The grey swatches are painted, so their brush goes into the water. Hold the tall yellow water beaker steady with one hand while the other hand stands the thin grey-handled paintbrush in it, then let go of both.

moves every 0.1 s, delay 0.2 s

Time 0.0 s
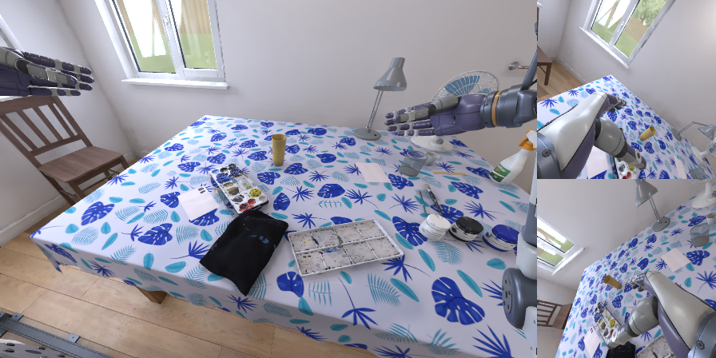C538 R572537354412535531542530586096t515488623i521606624m504606625r487607622l472604602e613586276 L407516351584533544548495412096t515512623i521394624m504394625r487393622l472396602e365572269

hold
B500504500
B500515500
B500530500
B501544500
B501554500
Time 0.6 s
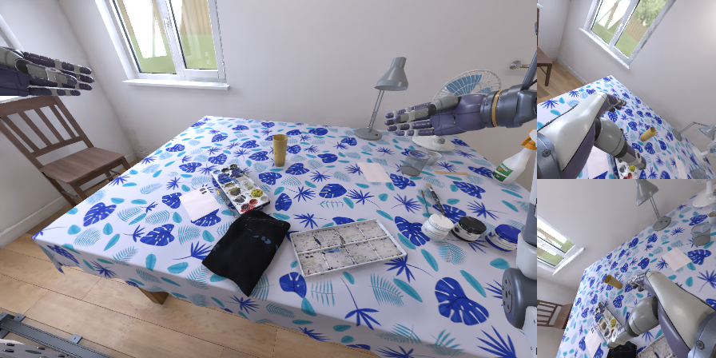C538 R572537354411534531542530586096t515488623i521606624m504606625r487607622l472604602e613586276 L407515351584533544548496412096t515512623i521394624m504394625r487393622l472396602e365572269

B500559500
B501558500
B501555500
B500547500
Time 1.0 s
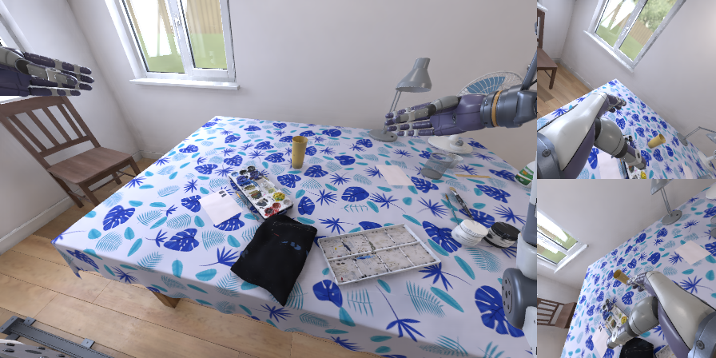C538 R572537354412535531542530586096t515488623i521606624m504606625r487607622l472604602e617586275 L407516351584533544548495412096t515512623i521394624m504394625r487393622l472396602e369572269

B500536500
B501521500
hold
hold
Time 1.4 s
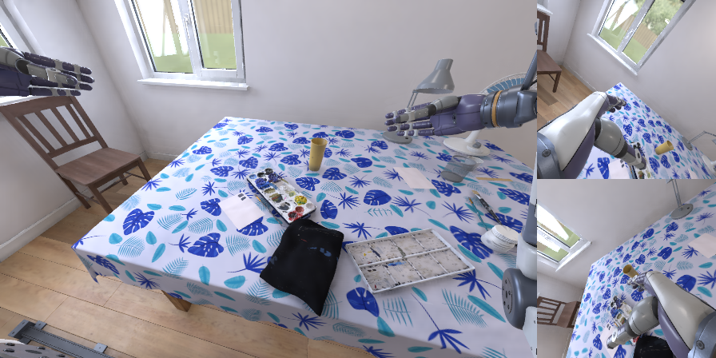C538 R572537354412535531542529586096t515488623i521606624m504606625r487607622l472604602e616586276 L407516351584532544548495412096t515512623i521394624m504394625r487393622l472396602e368572269

hold
hold
hold
hold
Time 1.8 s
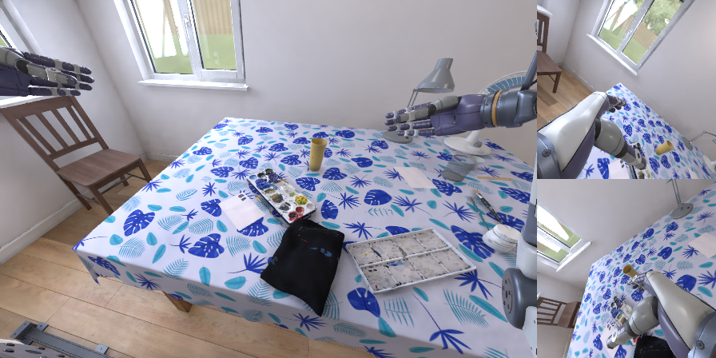C538 R572537354412534531542530586096t515488623i521606624m504606625r487607622l472604602e612586277 L407515351584533544548495412096t515512623i521394624m504394625r487393622l472396602e365572270

hold
hold
hold
hold
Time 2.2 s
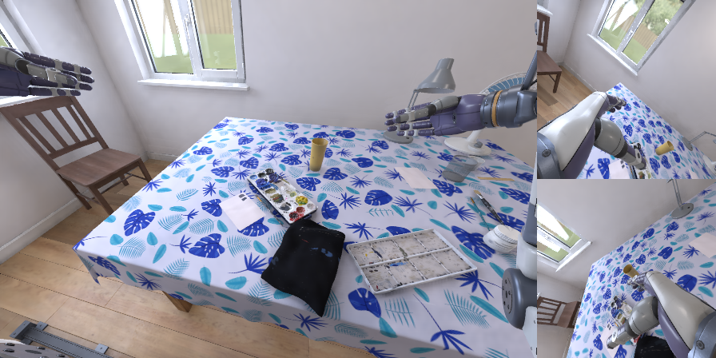C538 R572537354412535531542530586096t515488623i521606624m504606625r487607622l472604602e613586276 L407516351584533544548495412096t515512623i521394624m504394625r487393622l472396602e365572269

hold
Li499500500m500510500r500504501
Li497500500m500534493r500524499l501512505
Li495500500m501555471r501558481l505543504
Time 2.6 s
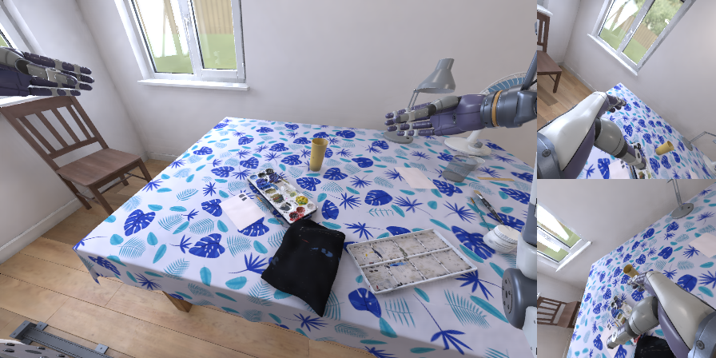C538 R572537354412535531542530586096t515488623i521606624m504606625r487607622l472604602e613586276 L407516351584533544548495412096t515512623i521394624m504394625r487393622l472396602e365572269

Li495500500m502550457r502560455l507563481
Lm502528461r502539451l505551456
Lm501508479r502512467l503523458
Lm500502492
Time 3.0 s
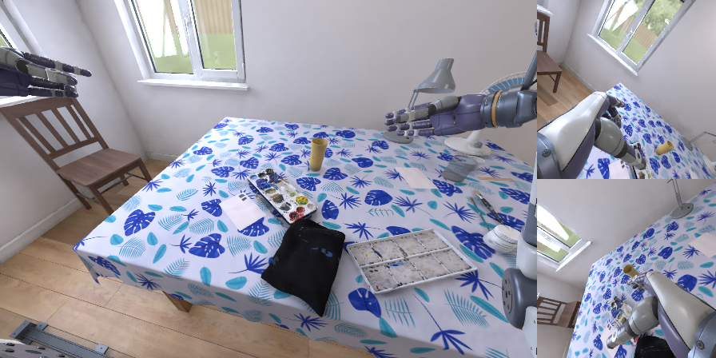C538 R572537354412535531542530586096t515488623i521606624m504606625r487607622l472604602e613586276 L407516351584533544548495412073t515512623i516395624m505453591r489456591l477451597e365572269

Lm500500495l500498493
Lr500499495l500499496
Ll500500496
L501501501
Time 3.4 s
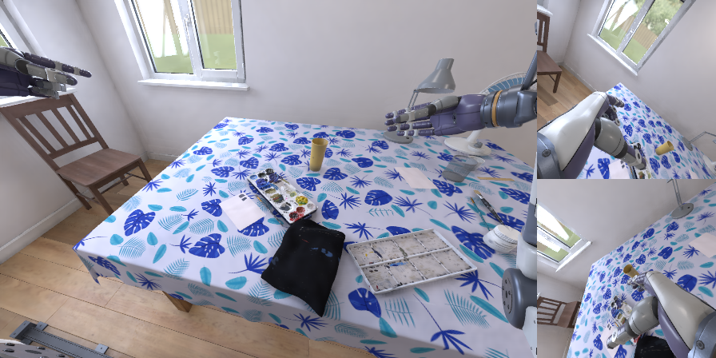C538 R572537354412535531542530586096t515488623i521606624m504606625r487607622l472604602e613586276 L407516351584533544548495412072t515512623i515395624m506457576r490461570l479461563e365572269

L502503502500501501500
L504507504500502502500
L506510506499503502500e502504504
L509512508499503503500e503505507
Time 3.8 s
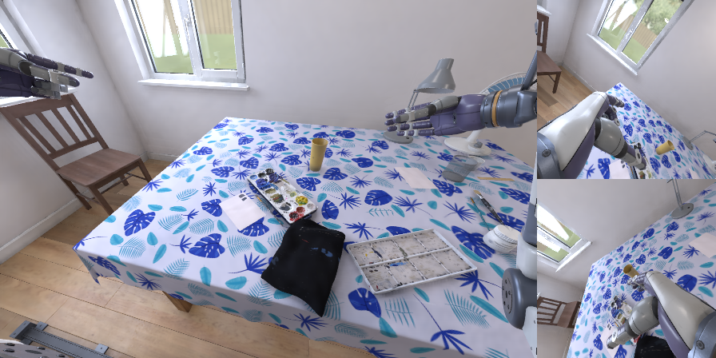C538 R572537354412535531542530586096t515488623i521606624m504606625r487607622l472604602e613586276 L407516351584533543547496412072t515512623i515395624m506456575r490460566l479461560e365572269

L511514509499504504500e504506508
L514517510500506505500e504506508
L517519511500507506500e505506510
L520522512499508506500e506506512
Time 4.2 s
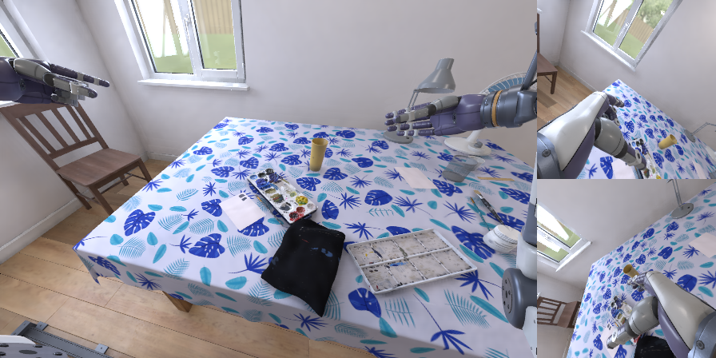C538 R572537354412535531542530586096t515488623i521606624m504606625r487607622l472604602e613586276 L412522355584538538542497409072t515512623i515395624m506456575r490460566l479461560e366574272

L524523513500508507500e506506511
L527524513500510508500e507507513
L531525512501511509500e508506515
L535525511501512509500e510506518
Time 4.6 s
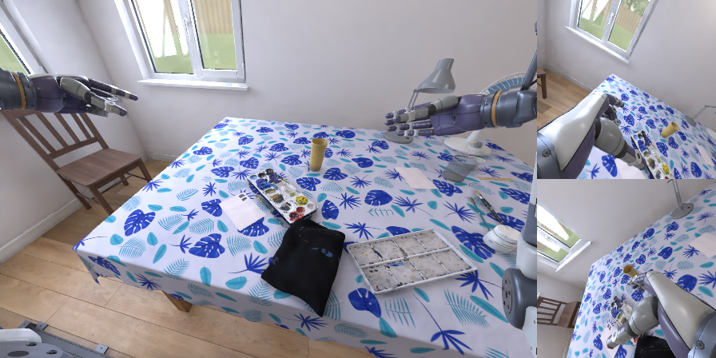C538 R572537354412535531542530586096t515488623i521606624m504606625r487607622l472604602e613586276 L421532360584547528531500405072t515512623i515395624m506456575r490460566l479461560e369577276

L539526510501513510500e511505520
L542526509502514511500e511503520
L545526507503516512500e512502521
L546526504504517512500e513500521
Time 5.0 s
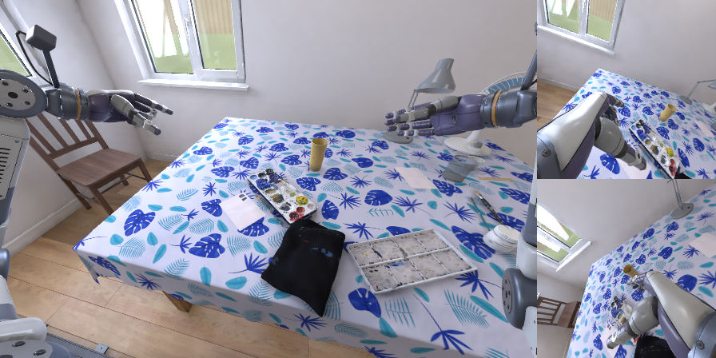C538 R572537354412535531542530586096t515488623i521606624m504606625r487607622l472604602e613586276 L436543364580558513513505401072t515512623i515395624m506456575r490460566l479461560e373579283

L547525502504517512500e513498521
L547524500505517513500e513496521
L547524497506517514500e514493522
L546524495506517514500e514492521
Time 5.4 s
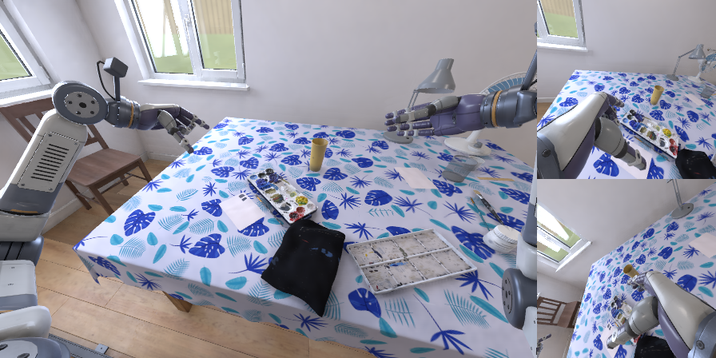C538 R572537354412535531542530586096t515488623i521606624m504606625r487607622l472604602e613586276 L455555364570572498487510401072t515512623i515395624m506456575r490460566l479461560e378579292

L544524493506518514500e513489520
L540523492506518514500e513488519
L536522491507517514500e513487518
L533522490507516514500e512486516
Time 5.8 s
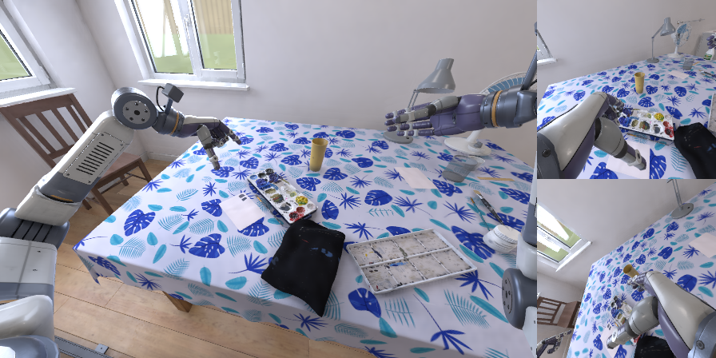C538 R572537354412535531542530586096t515488623i521606624m504606625r487607622l472604602e613586276 L473565362551585489460513409072t515512623i515395624m506456575r490460566l479461560e384575301

L529521489507516514500e512485515
L524520490507515513500e511485513
L521520491506514513500e510485512
L517519492505513512500e510483511
